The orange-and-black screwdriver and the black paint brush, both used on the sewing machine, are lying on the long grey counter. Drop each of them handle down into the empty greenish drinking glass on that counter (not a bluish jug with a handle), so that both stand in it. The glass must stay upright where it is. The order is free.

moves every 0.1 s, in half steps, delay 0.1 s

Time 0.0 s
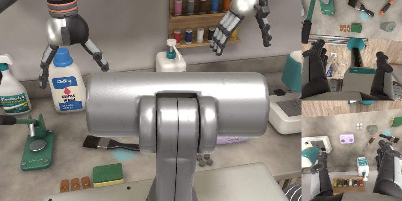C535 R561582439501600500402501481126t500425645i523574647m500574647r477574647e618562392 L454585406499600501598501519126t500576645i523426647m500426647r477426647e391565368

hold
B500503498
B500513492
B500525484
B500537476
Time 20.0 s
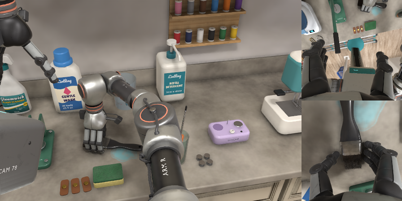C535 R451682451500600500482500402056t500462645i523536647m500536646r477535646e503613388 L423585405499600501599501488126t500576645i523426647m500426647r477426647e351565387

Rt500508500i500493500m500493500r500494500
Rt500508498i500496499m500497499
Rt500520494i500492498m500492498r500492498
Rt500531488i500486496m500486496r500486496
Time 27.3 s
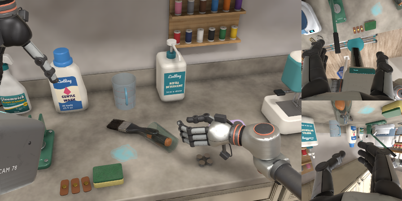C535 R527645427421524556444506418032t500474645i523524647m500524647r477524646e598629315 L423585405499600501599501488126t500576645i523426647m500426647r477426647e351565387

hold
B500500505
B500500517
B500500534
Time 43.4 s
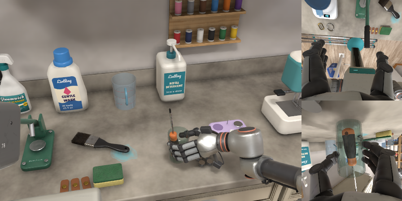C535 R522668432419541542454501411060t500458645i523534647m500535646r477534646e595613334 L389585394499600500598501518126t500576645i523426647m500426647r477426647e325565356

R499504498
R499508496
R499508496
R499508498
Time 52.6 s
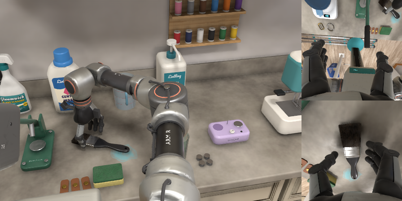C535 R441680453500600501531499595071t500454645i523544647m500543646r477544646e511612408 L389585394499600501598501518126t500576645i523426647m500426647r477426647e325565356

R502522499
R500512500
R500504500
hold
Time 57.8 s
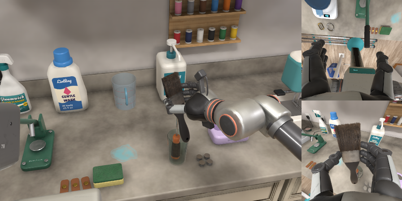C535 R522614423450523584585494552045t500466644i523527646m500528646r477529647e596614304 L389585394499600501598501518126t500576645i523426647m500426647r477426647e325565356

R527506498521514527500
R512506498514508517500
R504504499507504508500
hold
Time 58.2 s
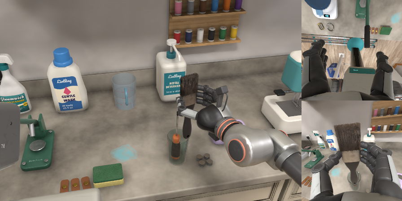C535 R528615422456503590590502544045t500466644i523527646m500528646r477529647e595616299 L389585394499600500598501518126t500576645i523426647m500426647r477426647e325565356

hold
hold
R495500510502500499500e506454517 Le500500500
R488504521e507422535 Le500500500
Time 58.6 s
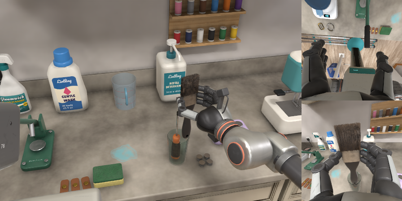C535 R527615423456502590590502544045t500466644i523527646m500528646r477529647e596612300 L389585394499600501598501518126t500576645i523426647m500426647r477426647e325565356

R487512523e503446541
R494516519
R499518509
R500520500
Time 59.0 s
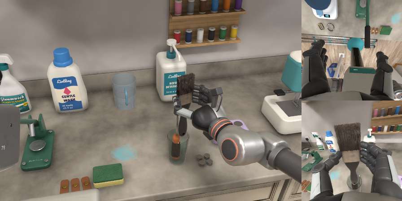C535 R525618427456502590590502544045t500466644i523527646m500528646r477529647e596605307 L388585394499600500598501518126t500576645i523426647m500426647r477426647e325566356

R499514496
hold
hold
hold
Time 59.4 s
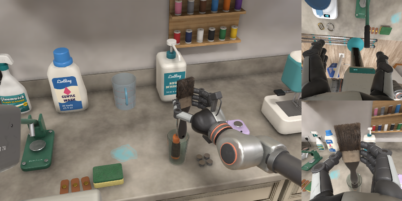C535 R525620426456501590590502544045t500466644i523527646m500528646r477529647e596605307 L388585394499600501598501518126t500576645i523426647m500426647r477426647e325566356

R500508500
R500518500
R496532501
R494544502
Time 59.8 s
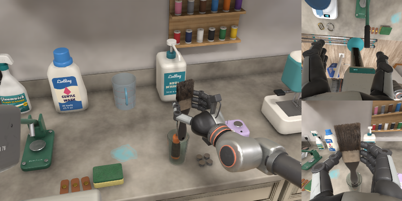C535 R525624426456501590590502544045t500466644i523527646m500528646r477529647e597605308 L389585394499600501598501518126t500576645i523426647m500426647r477426647e325566356

R498554501
R500556500
R499552498
R499548498
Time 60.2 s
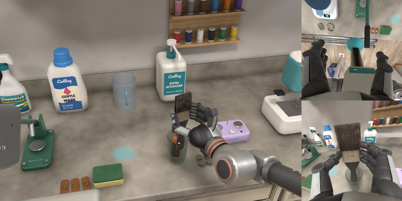C535 R524636426456501590590502544045t500466644i523527646m500528646r477529647e597606313 L389585394499600501598501518126t500576645i523426647m500426647r477426647e325566356

R501544497
R502538499
R500530500
R500522500
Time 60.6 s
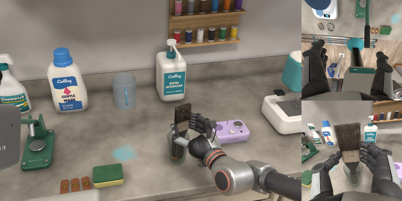C535 R524644426456501590590502544045t500466644i523527646m500528646r477529647e597607317 L389585394499600501598501518126t500576645i523426647m500426647r477426647e325566356

R500510500
hold
hold
R500498500t500516497i500491498m500491498r500491498
R502496499t500501500i500499500m500499500r500499500
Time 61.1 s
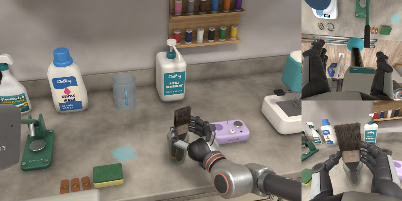C535 R524646426456501590590502544045t500466644i523527646m500528646r477529647e597607318 L389585394499600501598501518126t500576645i523426647m500426647r477426647e325566356

R502494499t500499500i500501500m500501500r500501500
R501494497t500499500i500502500m500502500r500502500
R503494495t500499500i500502500m500502500r500502500
R505494488t500498500i500503500m500503500r500503500
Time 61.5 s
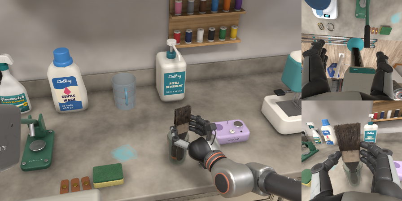C535 R525645426456502590590502544049t500463645i523529647m500530647r477531647e597607316 L389585394499600501598501518126t500576645i523426647m500426647r477426647e325566356

R513492468t500491500i500511500m500510500r500510500
R523490448t500486500i500516500m500515500r500515500e497480434
R535478426t500485500i500518500m500517500r500516500e488466405
R544464410t500490500
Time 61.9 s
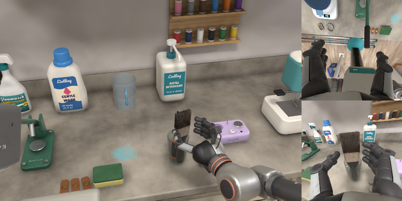C535 R529642417456501590590502544068t500455645i523541647m500541647r477541647e596602302 L389585394499600500598501518126t500576645i523426647m500426647r477426647e325565356

R544454408500500500500t500496500
R538446416t500499500
R530452431
R523464448
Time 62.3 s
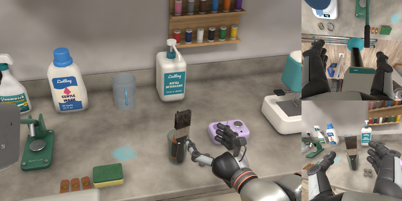C535 R538632398457501590590502543083t500449645i523550647m500550647r477549647e586582280 L389585394499600501598501518126t500576645i523426647m500426647r477426647e325565356

R512480473
hold
R503500501
hold
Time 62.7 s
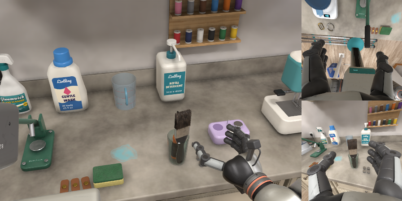C535 R540628393456501590590502544083t500449645i523550647m500550647r477549647e583577277 L388585394499600501598501518126t500576645i523426647m500426647r477426647e325565356

hold
hold
hold
hold
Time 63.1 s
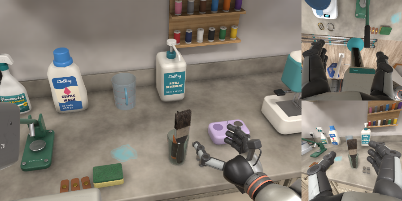C535 R540628393456501590590502544083t500449645i523550647m500550647r477549647e583577277 L388585394499600501598501518126t500576645i523426647m500426647r477426647e325565356

hold
hold
hold
hold
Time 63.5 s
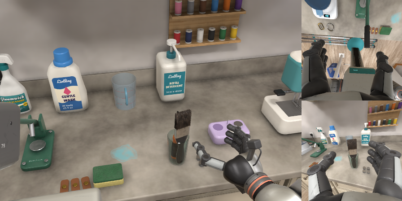C535 R540628393456501590590502544083t500449645i523550647m500550647r477549647e583577277 L389585394499600501598501518126t500576645i523426647m500426647r477426647e325565356

hold
hold
hold
hold
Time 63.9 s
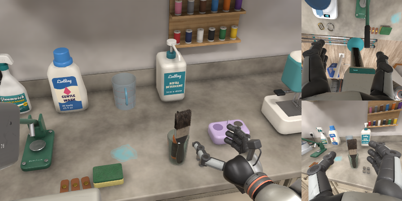C535 R540628393456501590590502544083t500449645i523550647m500550647r477549647e583577277 L388585394499600501598501518126t500576645i523426647m500426647r477426647e325565356

done
